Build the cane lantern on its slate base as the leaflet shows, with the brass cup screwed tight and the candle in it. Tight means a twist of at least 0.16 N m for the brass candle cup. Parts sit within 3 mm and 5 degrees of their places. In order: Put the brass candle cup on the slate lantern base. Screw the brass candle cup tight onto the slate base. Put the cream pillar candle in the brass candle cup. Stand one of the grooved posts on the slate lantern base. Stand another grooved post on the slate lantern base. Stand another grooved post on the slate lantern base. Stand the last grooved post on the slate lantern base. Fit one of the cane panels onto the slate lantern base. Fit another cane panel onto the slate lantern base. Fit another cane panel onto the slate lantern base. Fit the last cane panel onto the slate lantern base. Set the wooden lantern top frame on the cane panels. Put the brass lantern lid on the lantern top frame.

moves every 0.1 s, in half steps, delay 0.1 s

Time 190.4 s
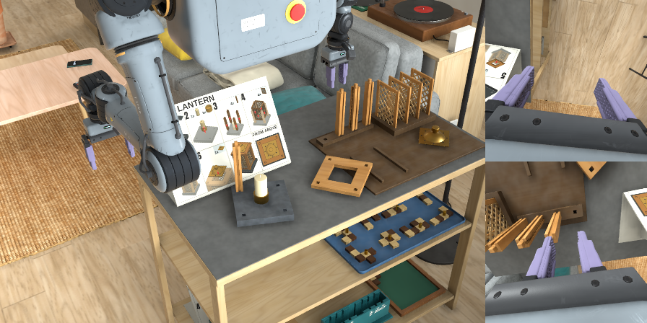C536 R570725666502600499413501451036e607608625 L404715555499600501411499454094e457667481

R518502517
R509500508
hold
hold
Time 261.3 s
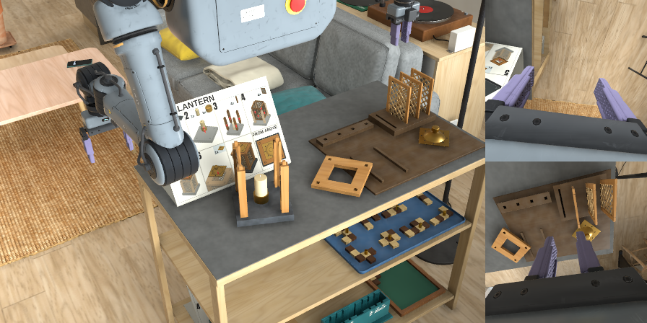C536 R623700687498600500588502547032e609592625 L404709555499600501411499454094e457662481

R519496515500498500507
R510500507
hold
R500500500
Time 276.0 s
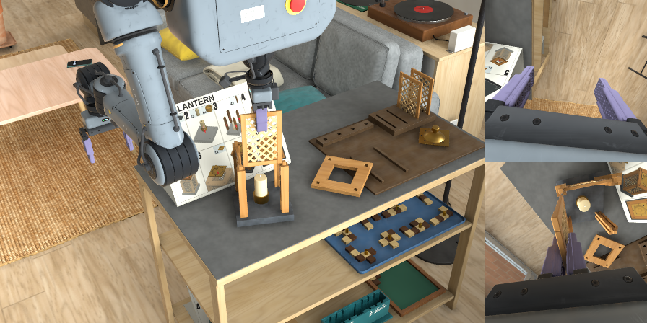C536 R504703568499600498488502599010e514611639 L404709555499600501411499454094e457663481

R500506500
R498506501
R498506501e513512500
R500506500
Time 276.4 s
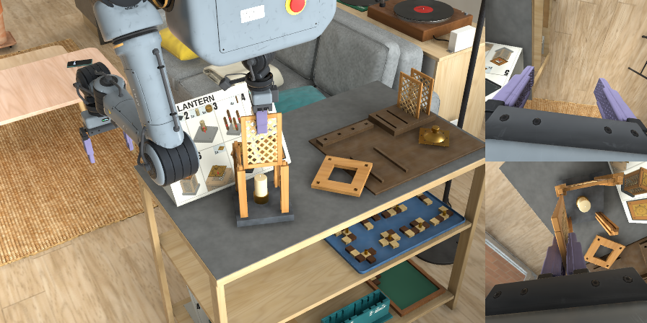C536 R504705568499600498488502599010e515612639 L404709555499600501411499454094e457663481

R503508500
R501510502
R500510500
R500510500
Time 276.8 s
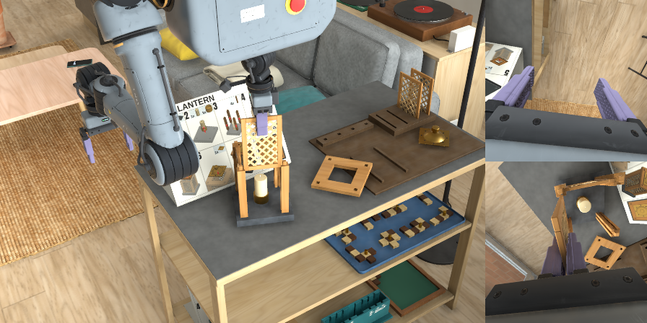C536 R504707568499600498488502599010e517614639 L404709555499600501411499454094e457662481

R500512500
R500512500
R500510500
R500510500
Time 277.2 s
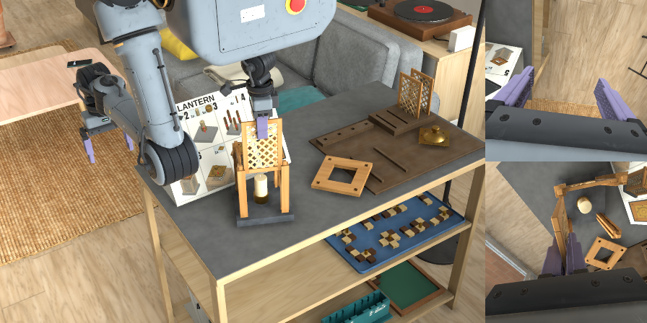C536 R504709568499600498488502599010e518616638 L404709555499600501411499454094e457662481

R500510500
R500510500
R501512502
R501512502
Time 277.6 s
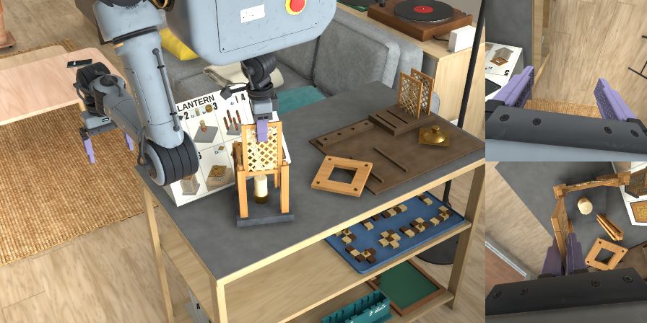C536 R504711568499600498488502599010e519617638 L404709555499600501411499454094e457662481

R500510500
R500510500
R500512500e512512499
R500512500
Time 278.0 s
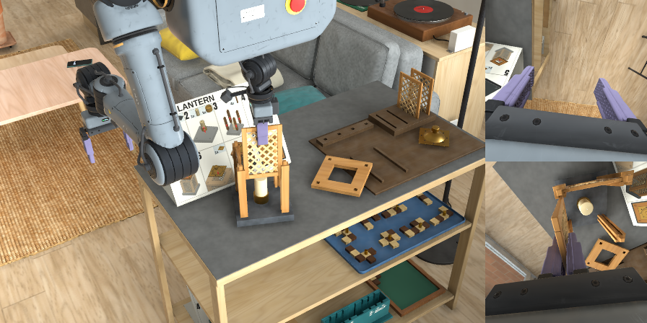C536 R504714568499600498488502599010e521620638 L404709555499600501411499454094e457662481

R500510500e513514497
R498510501
R500512500
R500512500
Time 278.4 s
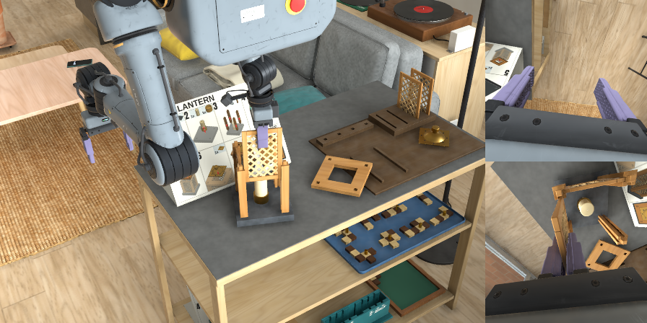C536 R504716568499600498488502599010e523622637 L404709555499600501411499454094e457662481

R500510500e510510497
R500510500
R500512500e516514498
R500512500
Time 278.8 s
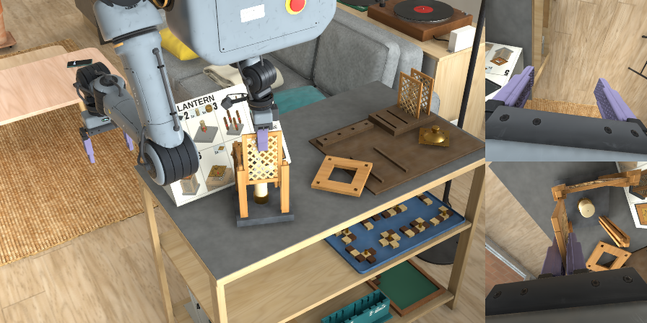C536 R504719568499600498488502599010e525624637 L404709555499600501411499454094e457662481

R500510500e515512496
R500510500
R500512500
R500510500
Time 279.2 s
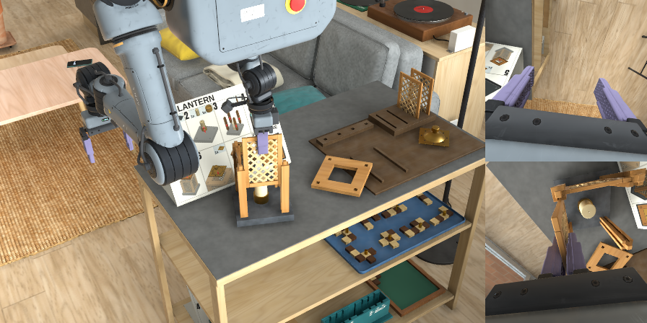C536 R504722568499600498488502599010e528626636 L404709555499600501411499454094e457662481

R500510500
R500510500
R500510500
R500510500
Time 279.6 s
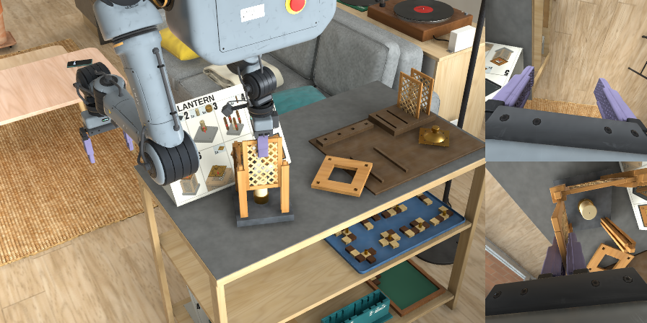C536 R504724568499600498488502599010e529627636 L404709555499600501411499454094e457662481

R500512500e512512496
R500512500
R500510500e515512496
R500510500
